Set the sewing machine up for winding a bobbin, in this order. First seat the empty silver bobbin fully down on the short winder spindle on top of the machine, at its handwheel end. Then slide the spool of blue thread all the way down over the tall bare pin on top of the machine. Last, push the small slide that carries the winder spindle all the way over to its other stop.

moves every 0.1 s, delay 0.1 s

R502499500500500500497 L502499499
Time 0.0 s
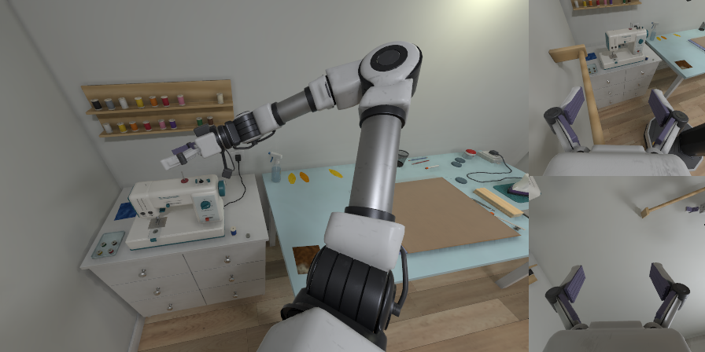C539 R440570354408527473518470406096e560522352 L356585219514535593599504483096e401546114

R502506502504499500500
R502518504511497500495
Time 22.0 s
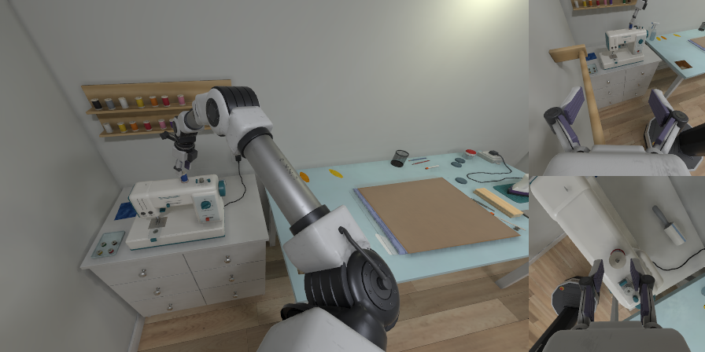C539 R418621411467594513537500593038e486537352 L356585219514535593599504483096e401547114

R514509494500482502500
R513510494500482502482
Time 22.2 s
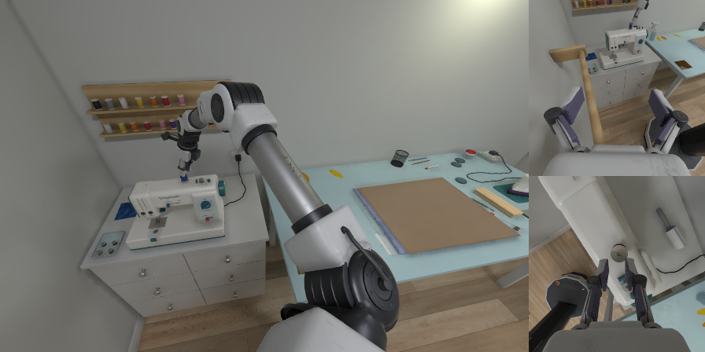C539 R420622410466593510527500596018e488536353 L356585219514535593599504483096e401547114

R510513495500487501500
R507517496499493501500
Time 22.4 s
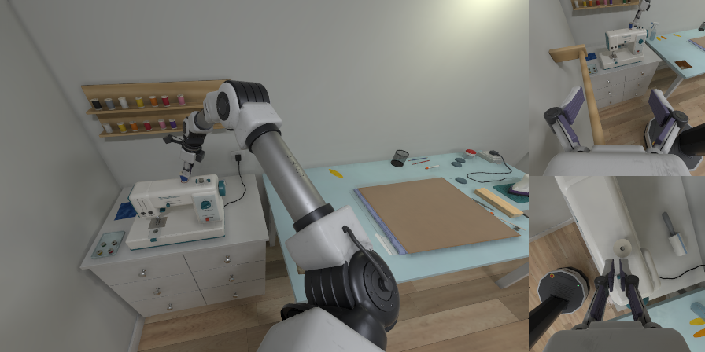C539 R423624408463593506514500599000e491536354 L356585219514535593599504483096e401547113

R505519498499497500500
R505517500500499500500
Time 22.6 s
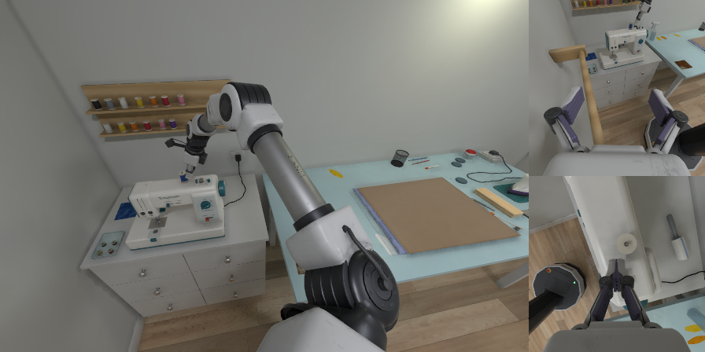C539 R424627408462593503509500600000e491538355 L356585219514535593599504483096e401547113

R507510501
R510503501
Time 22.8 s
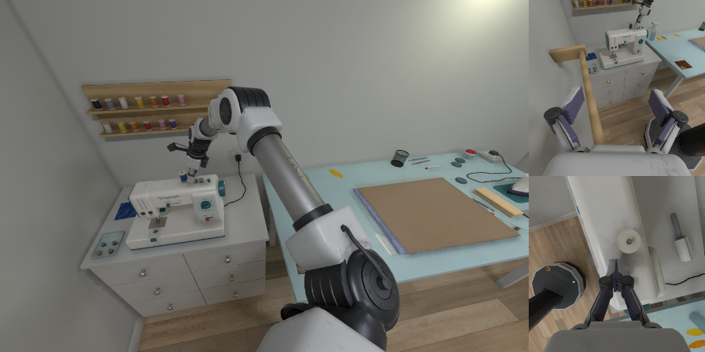C539 R425631408463593503508500600000e491540356 L356585219514535593599504483096e401547113

R511500501
R511499501
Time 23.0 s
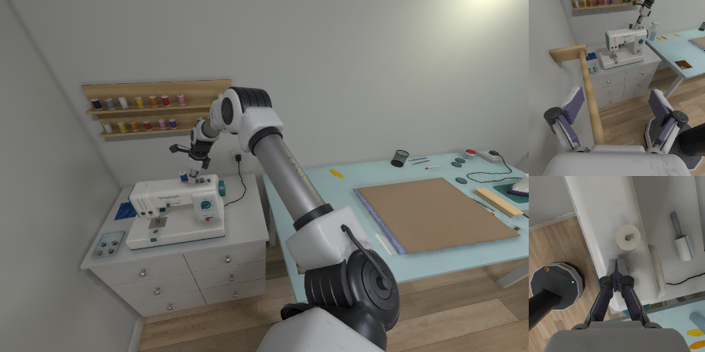C539 R426632408462593503508500600000e492540356 L356585219514535593599504483096e402547113

R508499500
R504498500
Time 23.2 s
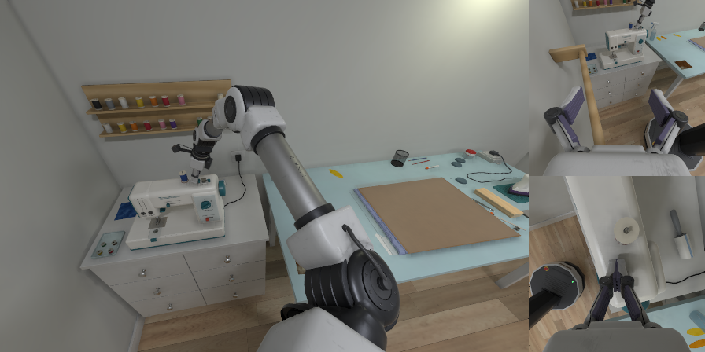C539 R428632408462593503508500600000e494539357 L356585219514535593599504483096e401547113

R501493500
R499485499500500500514
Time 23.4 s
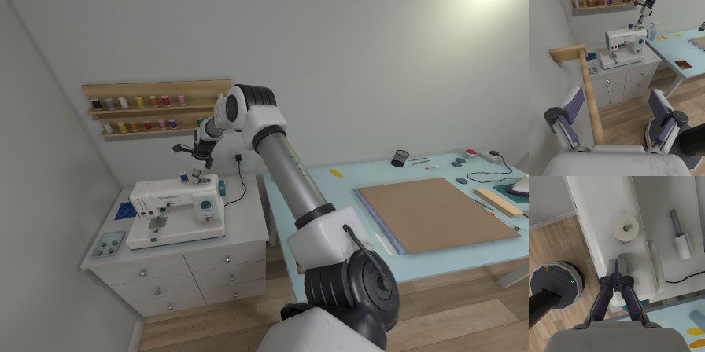C539 R429632408462593503508500600000e494539357 L356585219514535593599504483096e402547113

R499474499500500500507
R502466499500500500540
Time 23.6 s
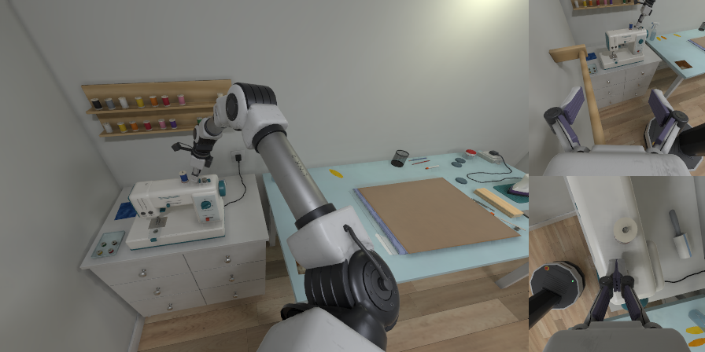C539 R428630408462593503508500600000e494538356 L356585219514535593599504483096e402547113

R505460500500500500537
R508460499500500500540
